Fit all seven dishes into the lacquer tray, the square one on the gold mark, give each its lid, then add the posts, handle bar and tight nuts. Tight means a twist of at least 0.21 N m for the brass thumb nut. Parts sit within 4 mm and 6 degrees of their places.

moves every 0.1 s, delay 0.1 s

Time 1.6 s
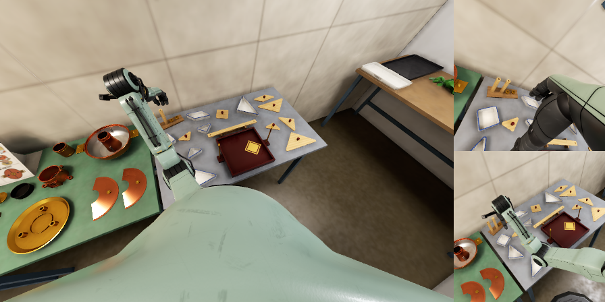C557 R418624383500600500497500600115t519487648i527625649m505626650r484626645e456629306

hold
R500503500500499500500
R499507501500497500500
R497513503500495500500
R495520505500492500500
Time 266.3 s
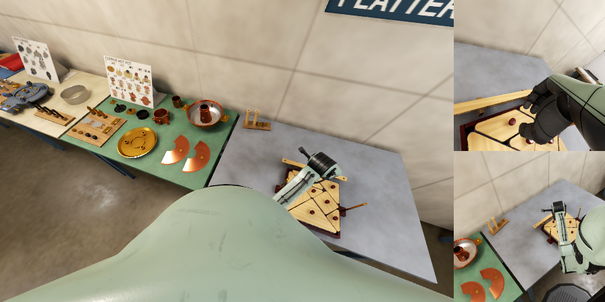C557 R611672324501600502594498533030t519531648i531580650m508581650r487549580e524657264

R502499496500501500500
R502500497 B500500501
R502500498
hold
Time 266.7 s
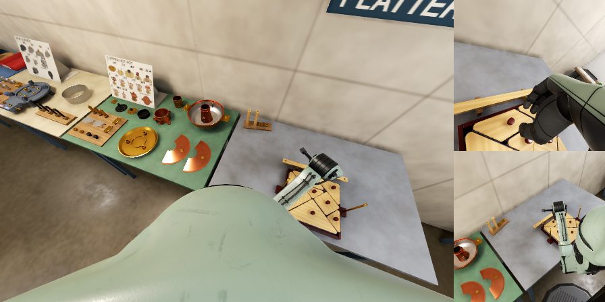C557 R612672323501600502595498532030t519531648i531580650m508581650r487549580e524657264

R501500499500501500500
hold
hold
hold
R498499505500499500500t500497500i500504500m500504500
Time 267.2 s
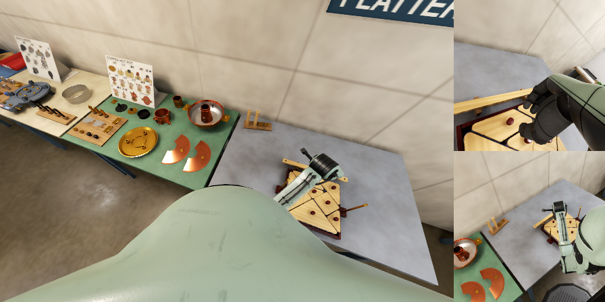C557 R612672322501600502595498531030t519531648i531580650m508581650r487549580e524657264

R496497511500497500500t500496500
R493496518500495500500
R491496525500494500500
R489494534499492500500
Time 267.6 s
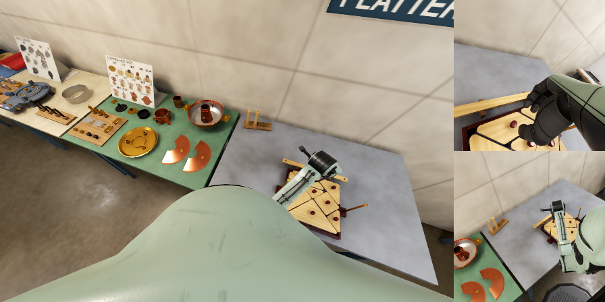C557 R611671327501600502594498535037t519528648i531584650m508584650r487549580e525657266

R487492541499490501500
R485492544500489501500
R484492545500489500500
R481492545500489500500
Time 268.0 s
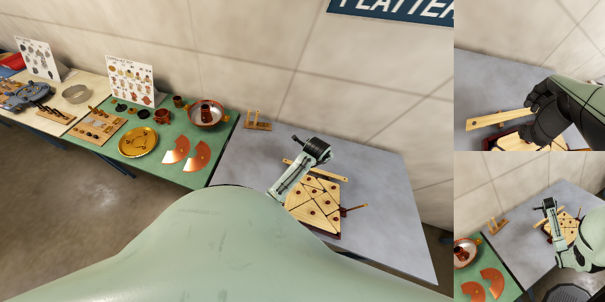C557 R605668344500600500588500548038t519527648i531584650m508585650r487549580e528654274

R479492545500489500500
R478493544500490500500
R477493544500490501500
R477495543501490501500
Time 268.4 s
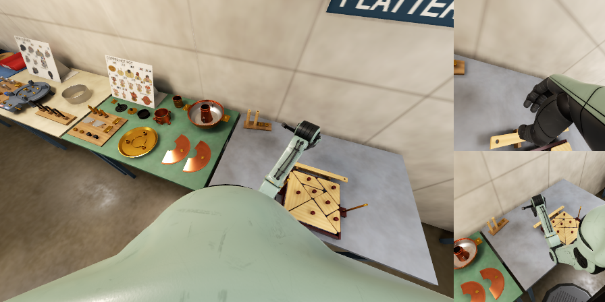C557 R597665364501600499579500562038t519527648i531584650m508585650r487549580e529650284

R477496543501491500500
R476497542501491500500
R475497541501491500500
R473497541501491500500
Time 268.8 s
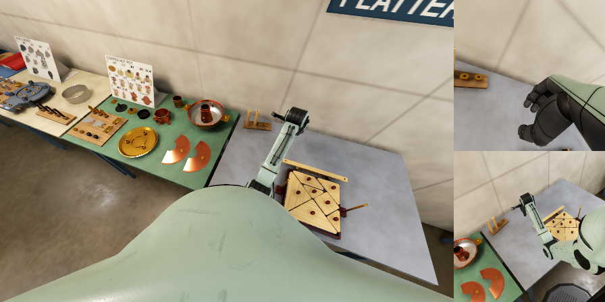C557 R586663383500600499569501572038t519527648i531584650m508585650r487549580e529645294

R471497541501491500500
R471496541501491500500
R472496539501492500500
R473496539501492500500
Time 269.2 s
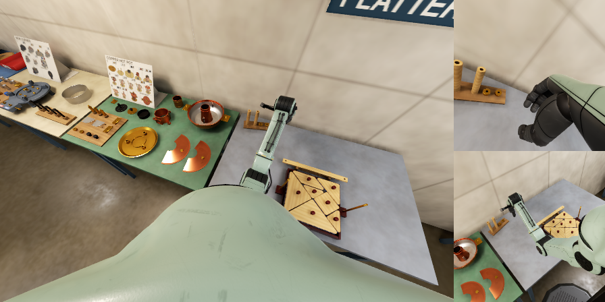C557 R574662401500600499558501581038t519527648i531584650m508585650r487549580e526639304

R473497539501491500500
R474496539501491500500
R474496538501492500500
R473495536501492500500
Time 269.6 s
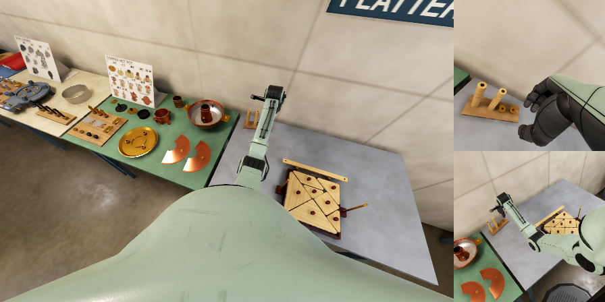C557 R563660419500600499547501588038t519527648i531584650m508585650r487549580e524631315

R474497533501493500500
R481504526501495500500
R490512518501496500500
R497513508
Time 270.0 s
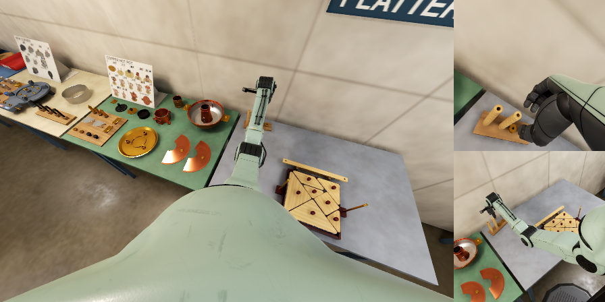C557 R552660433500600499538501593038t519527648i531584650m508585650r487549580e521621324

R500509502
R501506499
hold
hold
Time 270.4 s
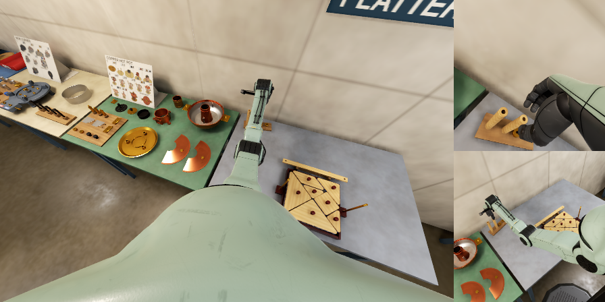C557 R551664435500600499536501593038t519527648i531584650m508585650r487549580e520621325

hold
R502505500
R503510500
R503517501
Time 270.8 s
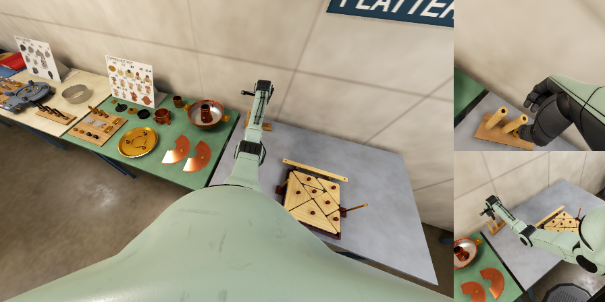C557 R551666435500600500536500593038t519527648i531584650m508585650r487549580e521621324

R503521501
R502519500
R501513500
R500506500
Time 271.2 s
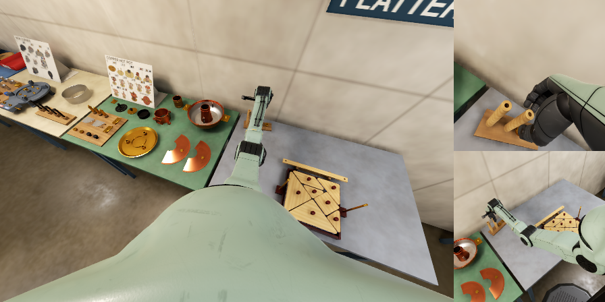C557 R552674436500600499536500593038t519527648i531584650m508585650r487549580e521621324

hold
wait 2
Rt500502500i500498500m500498500
Rt500505500i500495500m500495500
Ri500495500m500495500
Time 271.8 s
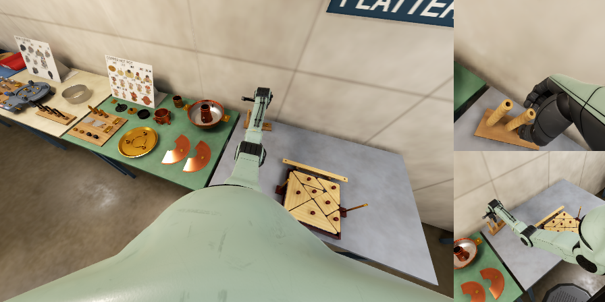C557 R552675436500600500536500593036t519528648i531583650m508584650r487549580e521621324

Rt500504500i500495500m500495500
Rt500503500i500495500m500495500
Rt500503500i500495500m500495500
Rt500503500i500495500m500495500
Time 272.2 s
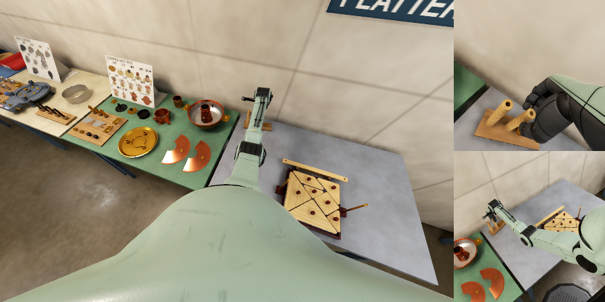C557 R552675436500600500536500593024t519533648i531577650m508577650r487549580e521621324

Rt500504500i500495500m500495500
Ri500494500m500495500
Rt500504500i500494500m500495500
Rt500499500i500499500m500494500
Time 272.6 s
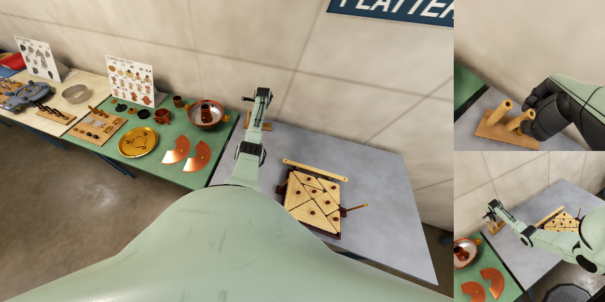C557 R552675436500600500536500593015t519536649i531571650m508571650r487549580e521621324

Rm500494499
Rt501511498i499493498m500496498r500500499
Rt502521494i498489496m499494496r500500496
Ri498490497m499496497
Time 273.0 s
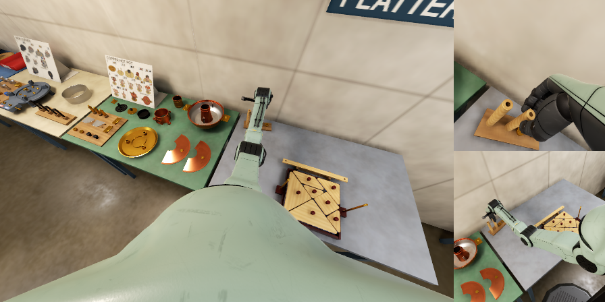C557 R552675436500600500536500593012t519537649i531569650m508567650r487549579e521621324

Rt502520493i497489496m499493496r500500496
Rt503519494r500500497
Rr500500497
R500496499i498488496r500501497e500497500
